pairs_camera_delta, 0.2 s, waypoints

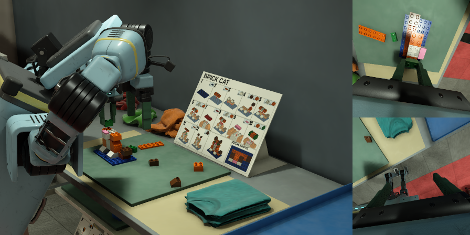R -97 1 1514, 1 95 31, 38 28 -88, 110. L -249 10 2134, 1 95 31, -85 17 -50, 31. Base. Camera 1613, -1 -95 -31

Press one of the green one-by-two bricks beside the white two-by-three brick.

R: position x=+0 y=+0 z=+0 | L: position x=+0 y=+3 z=+1 rotation rx=-0.1 ry=-0.2 rz=-0.2 grip=-30 | base forward=+0 left=+0 turn_left=+0.0
